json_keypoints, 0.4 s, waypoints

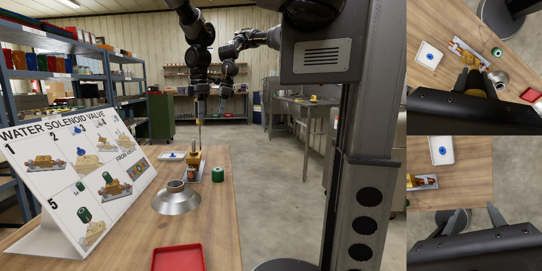R 405 -298 204, 23 9 -97, 37 -93 0, 55. L 409 8 218, 1 2 -100, -62 78 1, 29. Camera 137 759 336, 32 -92 -23, -95 -32 -3
{"right": {"points": [377.6, -308.6, 320.0, 390.9, -263.1, 203.5, 419.1, -333.1, 203.8]}, "left": {"points": [407.8, 4.9, 337.8, 393.9, 26.8, 218.1, 424.2, -11.6, 217.6]}}

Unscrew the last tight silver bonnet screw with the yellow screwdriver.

{"right": {"points": [378.1, -308.1, 319.9, 391.3, -262.7, 203.4, 419.5, -332.6, 203.7]}, "left": {"points": [414.3, 29.2, 334.4, 419.1, 39.9, 214.5, 415.0, 20.0, 214.3]}}
